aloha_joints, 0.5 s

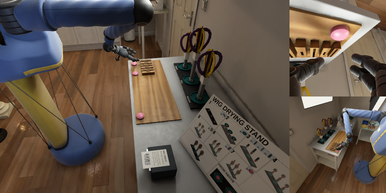R joints 92 21 -125 128 -56 -74 98, 693 -5 890, 80 18 -57, -9 98 18, 62, tips 0 -43 177, 15 41 178, -15 41 178. Torso joints 738. Base. Camera 335 -1175 1556, 26 69 -68, 93 -37 -2
[1.613, 0.366, -2.185, 2.225, -0.983, -1.287, 1.708, 0.41, 0.000, -0.043, 0.177, 0.015, 0.041, 0.178, -0.015, 0.041, 0.178, 0.738, 0.000, 0.000, 0.000]

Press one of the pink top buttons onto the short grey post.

[1.580, 0.333, -2.226, 2.208, -0.915, -1.342, 1.675, 0.41, 0.000, -0.043, 0.177, 0.015, 0.041, 0.178, -0.015, 0.041, 0.178, 0.739, 0.000, 0.000, 0.000]
